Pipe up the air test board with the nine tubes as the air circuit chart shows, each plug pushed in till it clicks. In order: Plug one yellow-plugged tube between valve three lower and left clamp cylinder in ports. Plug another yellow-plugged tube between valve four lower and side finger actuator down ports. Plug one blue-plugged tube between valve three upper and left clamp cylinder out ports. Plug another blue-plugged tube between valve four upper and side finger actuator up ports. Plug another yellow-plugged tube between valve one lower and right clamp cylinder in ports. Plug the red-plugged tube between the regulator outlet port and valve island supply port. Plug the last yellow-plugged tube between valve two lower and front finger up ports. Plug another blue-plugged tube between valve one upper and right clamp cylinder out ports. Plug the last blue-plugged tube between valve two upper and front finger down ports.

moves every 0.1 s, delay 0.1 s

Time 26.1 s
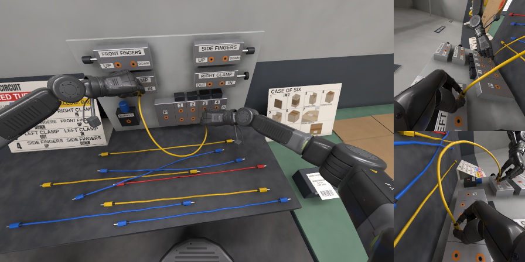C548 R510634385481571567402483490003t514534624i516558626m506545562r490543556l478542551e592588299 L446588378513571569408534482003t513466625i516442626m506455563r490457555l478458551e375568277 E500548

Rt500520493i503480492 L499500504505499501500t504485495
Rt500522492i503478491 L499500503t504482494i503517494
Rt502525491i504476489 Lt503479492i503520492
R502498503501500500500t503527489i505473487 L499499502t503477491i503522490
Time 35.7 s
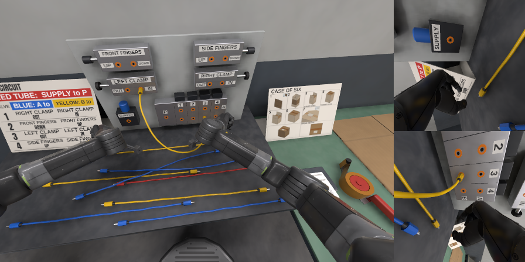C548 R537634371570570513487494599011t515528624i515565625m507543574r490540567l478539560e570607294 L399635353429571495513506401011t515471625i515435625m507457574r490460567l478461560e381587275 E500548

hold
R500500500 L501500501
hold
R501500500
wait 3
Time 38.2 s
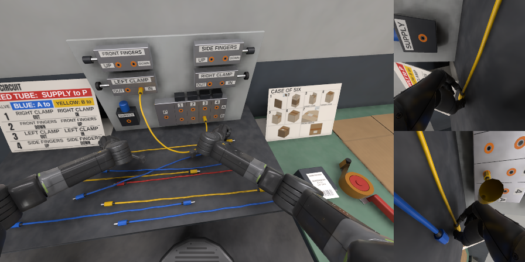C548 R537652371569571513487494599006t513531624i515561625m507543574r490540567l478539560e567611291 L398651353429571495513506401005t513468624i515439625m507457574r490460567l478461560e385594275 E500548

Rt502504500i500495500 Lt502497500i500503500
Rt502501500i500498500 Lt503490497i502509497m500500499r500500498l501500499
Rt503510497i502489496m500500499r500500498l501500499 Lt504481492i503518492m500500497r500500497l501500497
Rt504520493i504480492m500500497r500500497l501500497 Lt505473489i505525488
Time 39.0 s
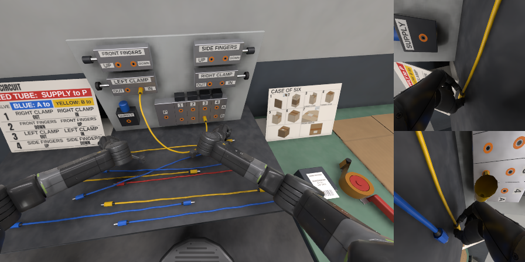C548 R537651370569571513487494599001t513534624i517557625m507543571r490540563l479539557e568611290 L399650352429571495513506401001t513465624i516442625m507456570r490460562l479461556e385594275 E500548

R504480467t504520493i503481492m500500497r500500497 L506479467t503485495i502514495m500500497r500500497l500500498
R507483460t505522492i504478491m500500497r500500497l500500498 L507483461t504483494i503516494m500500497l500500498
R509485458500498500500t505524490i503476489m500500497l500500498 L509486459499502500500t504481493i504519492m500500497r500499497l500499498
R511485465500496499500t505526489i504475488m500500497r500501497l500500498e526501487 L512485465499504500500t504478492i504521491m500500497
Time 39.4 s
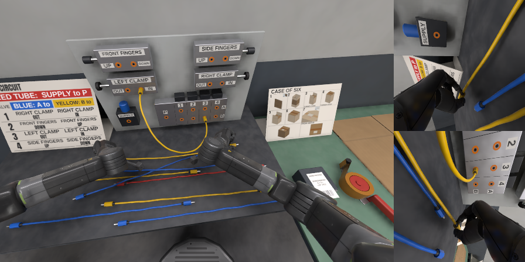C548 R539643357569571514487494599001t513534624i516558625m507543567r490540560l479540554e575614286 L401643339430571496512506401002t514465624i516441625m507456567r490461559l479461553e379590270 E500548

R513483474499493499500m500500497l500501498 L515482473500507501500t504476490i503524489m500500497l500499499
R515479486499489500500m500501498 L518479485500511501500t504475490i501525488m500499498r500499499l500499499
R518476496500486500500 L520476497500514500500t506476490
R520474505500483500500m500501499r500501499l500501499 L523473507500517500500r499499499l500499499
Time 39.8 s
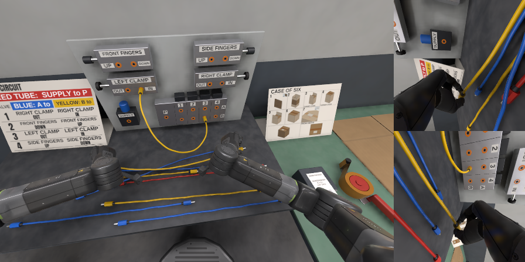C548 R544636348567571522474494596001t513535624i516558625m507544564r490541557l479541551e586613281 L407636331429570504500506400001t512464624i518442625m507456563r490459557l478459552e375587265 E500548

R520473511500481500500t504519493i503481492m500501499 L526473512500519500500t507482494i502518493m500499499r499499499l500499499
R519473514500481500500t504515495i503484494 L528473515500520500500t505489497i501511496
R517474515500481500500t504518494i503482493r499501499 L529475516500520500500r500498499e499489509
R516477515500480500500t504521492i504479491 L529477516500520500500t503487496i502512496
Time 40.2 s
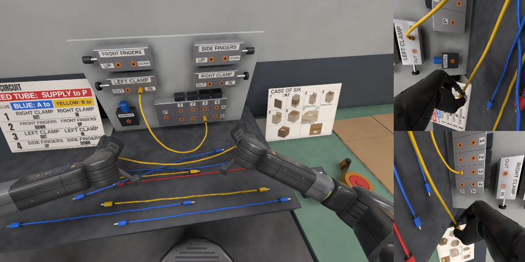C548 R550626353559571539450494587003t514534624i516558625m507545563r490542556l478541551e601604279 L417625336433570523474506404003t515466624i516441625m507455562r490458556l478458551e374583266 E500548

R516478514500480500500t504524491i504477490r499501499 L530478515500520500500t502488496i502511496
R515480513500481500500t504526489i505475488 L532477513500519499500t502485495i503514495
R513481513500482501500 L534476509501517498500t501488496i502511496
R511484512500484502500i503474488 L536473505501515498500
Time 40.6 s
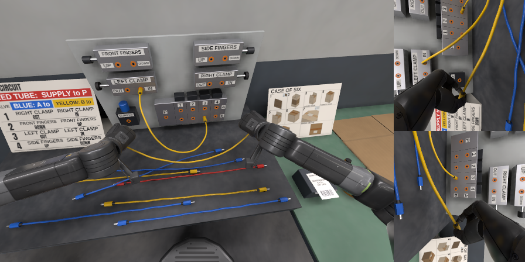C548 R556617360547570553429495570002t513535624i517558625m507545563r490543556l478542551e614593275 L430616343441571540449506414003t515466624i517441625m507455562r490457556l478458551e374579270 E500548

R509487512500487502500 L537471501502513497500
R506490511500489503500 L539469498502512495500
R502493510501490503500t504522492i503477490 L542467496503510494500e513497523
R498497508501490504500t504514496i501485494 L544466497503510493500
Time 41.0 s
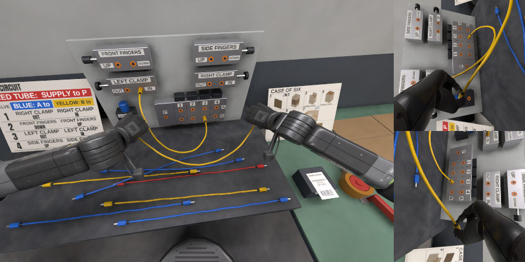C548 R558612365534572561417492556002t513535624i517558626m507545563r490543556l478542551e620585273 L446605344454572551434511425003t515466624i516441625m507455562r490457556l478458551e377579276 E500548

R495501506500489504500t504511497i501488495 L545467500503510492500
R491503506500489504500 L546469504504510491500
R488506505500489505500i502489496 L546470507504510491500
R485508504500488505500 L547471511504511491500
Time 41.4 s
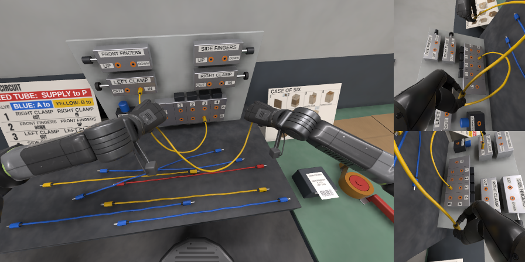C548 R555613368521573565411487543003t514533624i517558625m507545563r490543556l478542551e622582272 L466592345469574560427522436003t514466624i516441625m507455562r490457556l478458551e385579287 E500548

R483510503501487505500 L547472513504512490500
R481511503501487505500 L546474515505512490500t502487496i502513496e523498520
R480513503501487505500 L546475517505512490500t502484494i502515494e523498519
R479514502500487505500 L545476519505512490500t503482494i503518493e523500517
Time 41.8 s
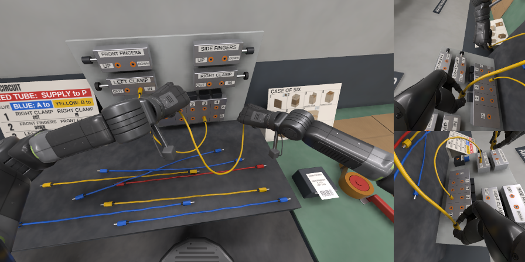C548 R547618370504573568405481526003t514533624i517558625m507545563r490543556l478542551e621581274 L486581351489573568421535450003t514466624i516441625m507455562r490457556l478458551e396579297 E500548

R477515501500487505500 L545478521505513489500t503479492i503520491e524501515
R476515502501487505500 L545478523505513489500t504477491i504522490
R476517502501488505500 L544479523505513489500t504474489i504525488
R476517502500488505500 L543480524505512490500i505524489
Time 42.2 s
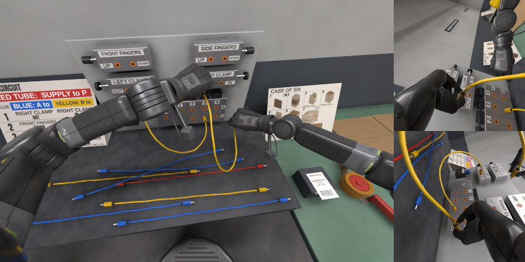C548 R538625371487572568404474509003t514533624i517558625m507545563r490543556l478542551e618580279 L506572360512568572420549466002t513465624i516442625m507455562r490457556l478458551e406578304 E500548

R476516502500488505500 L540482525505511490500t505474489
R479513505501489504500 L533485525505510491500
R482511508501491503500 L525488525504508493500
R485508513501494502500e477513513 L517491525503506495500
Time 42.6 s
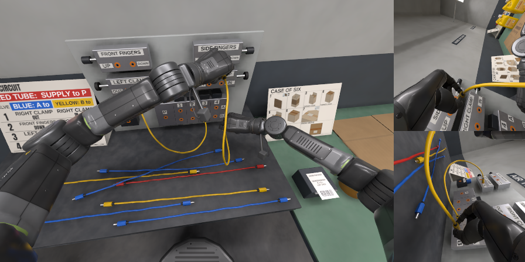C548 R528631373471571564406468494003t514533624i517558625m507545563r490543556l478542551e609591282 L522565370531561573422560482002t511465624i516442625m507455562r490457556l478458551e417578309 E500548

R488504516501496501500 L509494525502504496500
R492501519 L502497524t508475490
R494500521500499500500 L497498523
R496499518 L496498517t508478492i504521491
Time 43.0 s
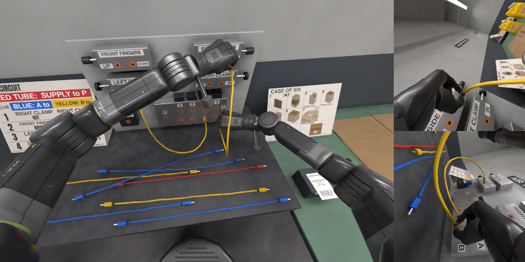C548 R524634380467570563407466489003t514533624i517558625m507545563r490543556l478542551e600596287 L526563381536559572424564486002t511465624i516442625m507455562r490457556l478458551e422574311 E500548

R498498509 L497499508t507480493i503518493
Lt506488496i502511496
Lt506488497i502510497
hold
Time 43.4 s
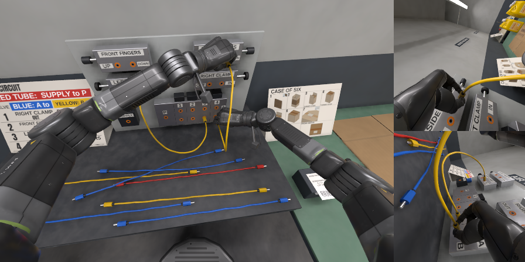C548 R524634384467570563407466488003t515533624i517558625m507545563r490543556l478542551e596596290 L526564384537559572424564487003t514466624i516441625m507455562r490457556l478458551e422571312 E500548

Lt503488496
hold
L498499499
R498498499
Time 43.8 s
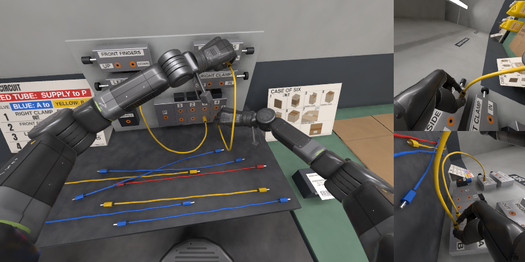C548 R524634384467570563407466489003t515533624i517558625m507545563r490543556l478542551e596596290 L526564384537559572424564487003t515465624i516441626m507455562r490457556l478458551e422572312 E500548

L498499498
hold
Rt501513496 Lt502489497i501512496
hold
